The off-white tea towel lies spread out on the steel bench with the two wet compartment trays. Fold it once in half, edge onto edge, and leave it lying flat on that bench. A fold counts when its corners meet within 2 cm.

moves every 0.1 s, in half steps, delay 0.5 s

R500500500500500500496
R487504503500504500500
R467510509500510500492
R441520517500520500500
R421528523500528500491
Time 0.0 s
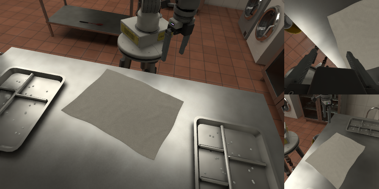C549 R540595385500600500417500444080e527505465

R406532525500532500500
R401534528500536500491
R401536528500538500500
R403538529500538500491
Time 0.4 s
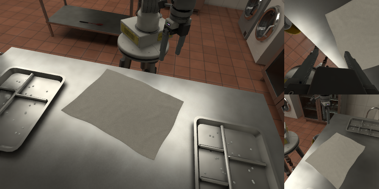C549 R534597387500600500414500449068e525505467

R406538525500538500500
R410536524500538502491
R415536523500538502500
R419536522500538500491
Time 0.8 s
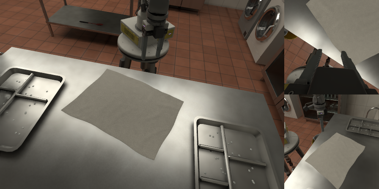C549 R515604392500600500404500471050e522504469

R423536521500540500500
R430536521500540500500
R434536520500538502500
R437534516500538502500
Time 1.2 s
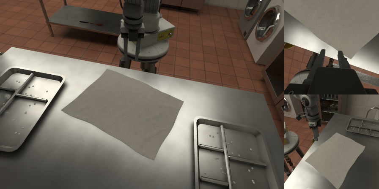C549 R497611396500600500400500497032e518505467

R443534515500536500500
R452530513500532500500
R456530514500524500500
R460528511
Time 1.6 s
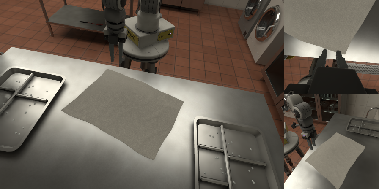C549 R483618400500600500403500524023e514507463

R472522508
hold
hold
hold
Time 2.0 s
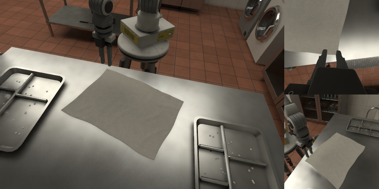C549 R472625403500600500411500545023e511509459

R502518499
R505536497500498500500
R507554497502496500500
R504556499500494500500
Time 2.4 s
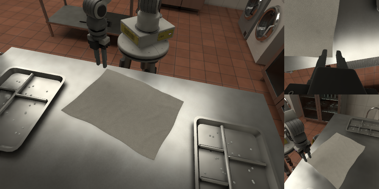C549 R469628404500600500411500546023e509510457

R504548499500496500500
R502532500
R500522500
R500520500500500500492
R502514499
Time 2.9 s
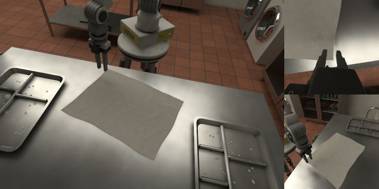C549 R470635403500600500410500544023e507513452

R507512497500500500481
R509512496
R509512498
R513512497
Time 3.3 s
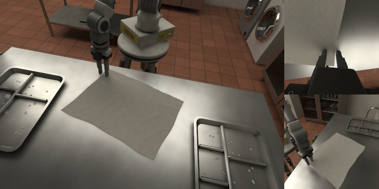C549 R470641403500600500410500543024e506515449

R513512497
hold
hold
hold
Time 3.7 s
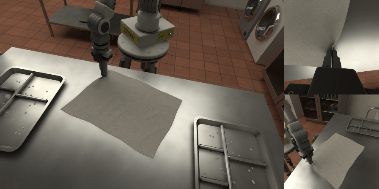C549 R471641402500600499410501543002e506515449

hold
R506488499
R509464498
R514434493
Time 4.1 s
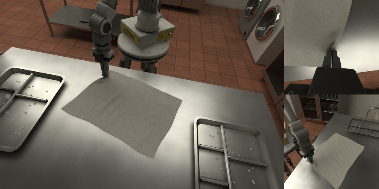C549 R472641402500600499410500543002e507515449

R521418489
R538408478
R554408471
R569414461501500502500
R578426457503500505500
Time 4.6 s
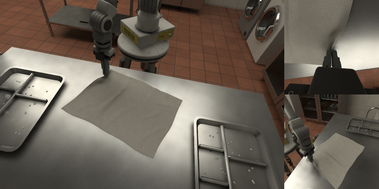C549 R474635401500600500410500543002e509513452

R585440452504502507500
R594450450504502507500
R597466447506502510500
R597476445506500512500
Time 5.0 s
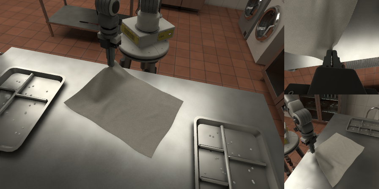C549 R484617396500600500410500543002e516508461

R600490443507500512500
R599500447507502512500
R585510452506502512500
R568512463504502509500
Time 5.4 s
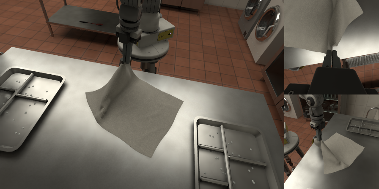C549 R502607387494600503411493544002e523507460

R538508478
R516504491501500502500
hold
hold
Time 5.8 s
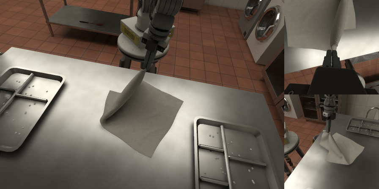C549 R521606377485599508412483544002e532512451

hold
hold
hold
hold
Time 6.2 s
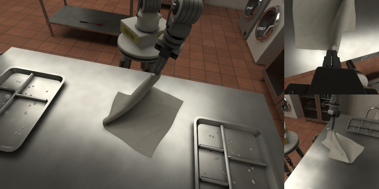C549 R526607374483598509413481544002e535515448

hold
R514514491
R531528483501502502500
R547546474503502507500
R554556470504502509500
R559566468504504509500
R556572470504504507500
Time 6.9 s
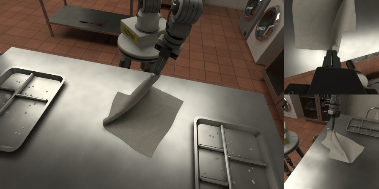C549 R526608373483598509413481544002e535515448

R551574473503504507500
R547574474503502507500
R542568479
R531558483
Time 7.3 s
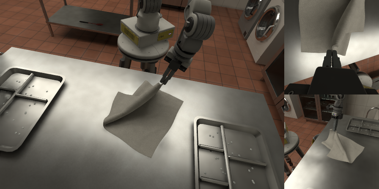C549 R537618368478597512415475546002e542523439

R522542487
R516528491500500500522
R509508498
R504498499
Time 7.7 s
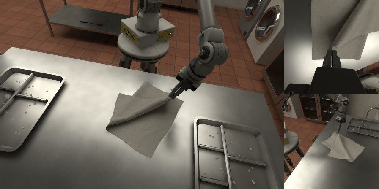C549 R546633363474595515417470546002e549535430

R500494500e490494500
Re490496500
hold
hold
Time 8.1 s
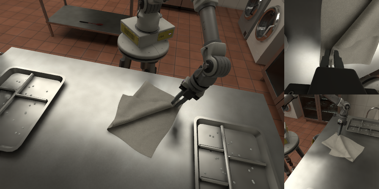C549 R550639361474595515417470547024e552540427

hold
R496484501500502498500
R491468502499504498500
R487462503496514499500
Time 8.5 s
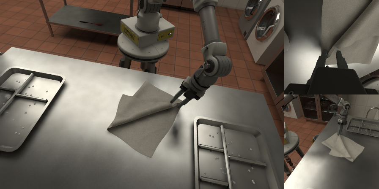C549 R550638361474595514417470547024e550539427

R483468504494526499500
R476472505492534498500
R468472507493538496500
R461476507493538496500
R455480508493538496500
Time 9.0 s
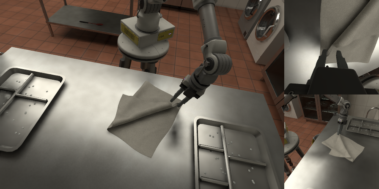C549 R549634362475596514417471548024e549536429

R450484511490538498500
R448488512490538498500
R443490514491540496500
R440494513493538496500
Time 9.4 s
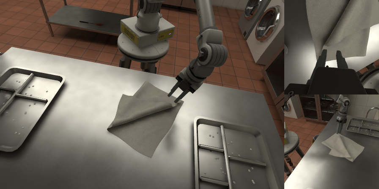C549 R544628363480597515431475568024e545532431

R438498512493538496500
R437502514492538498500
R435504514490538498500
R435506516490540498500
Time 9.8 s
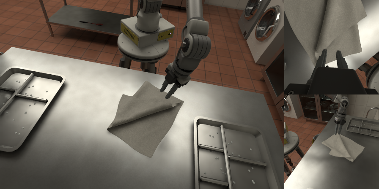C549 R534625365486598513450481585024e540527434

R435508514491538496500
R437512514493538496500
R440516513493538496500
R442518513492538498500
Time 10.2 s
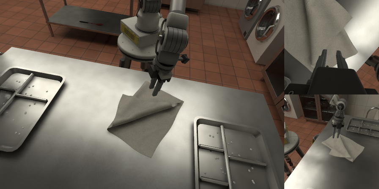C549 R521625367491599511474487596024e535524437

R446518510490538498500
R453516509492534498500
R463516508495528497500
R474512506496520499500
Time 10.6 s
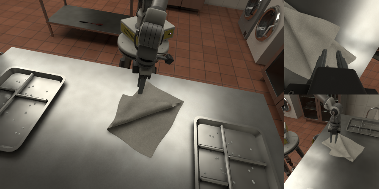C549 R509627370496600507500493600024e530522437

R487508503496512499500
R496502501498504500500
R498500500
hold
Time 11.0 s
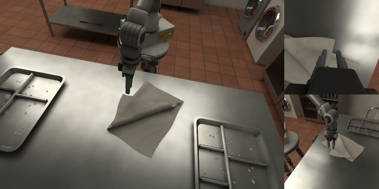C549 R498631371499600502525499597024e526522437

hold
R502512500
R502524500500502500500
R502536500
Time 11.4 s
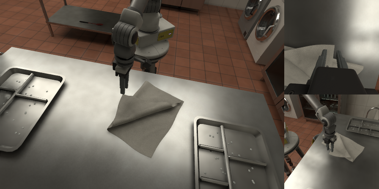C549 R496632372500600500531500595024e526522437

R500538500
R502532500
R502522499
R502516500
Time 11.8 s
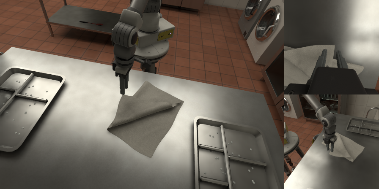C549 R496634372500600500531500595024e526523436

R500516500500500500492
R499510498
R497508493500500500478
R498508491
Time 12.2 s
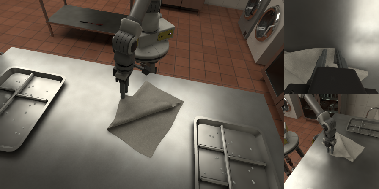C549 R496640372500600500532500595024e526525434

R497508493
R496508491
R496508491
hold
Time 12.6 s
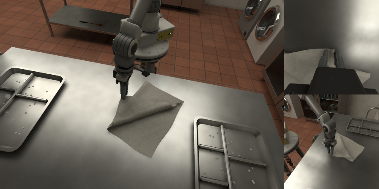C549 R496641371500600499532501595003e525526433

hold
hold
R500486498
R503466497502498500500
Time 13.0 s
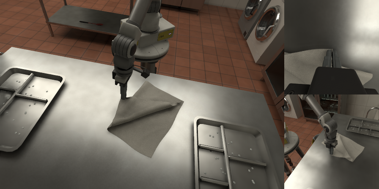C549 R495641369500600499532501595002e525527432

R504450491501488506500
R509446488500476510500
R515442479499468514500
R519440472499464514500
R525442463498462516500
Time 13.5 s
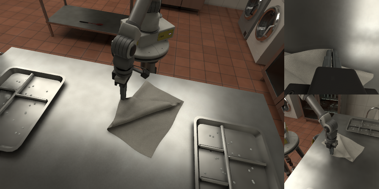C549 R495640369500600500532500595002e525526433

R526448457498462516500
R532452450498462516500
R534458444498462516500
R535466438498462516500
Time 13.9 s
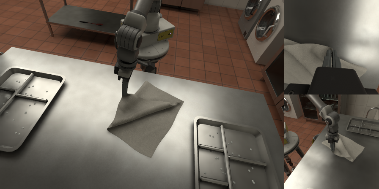C549 R497629366493600499516502599002e529523437

R534472432498460516500
R533480430498462516500
R533488428496462516500
R531496427496462516500
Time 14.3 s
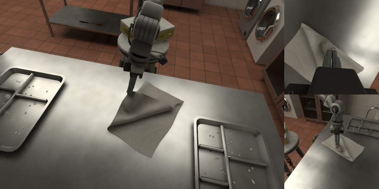C549 R503619357483598494489504599002e534523437

R529504427496462516500
R525512426498462516500
R525520428498462516500
R520528431496462516500
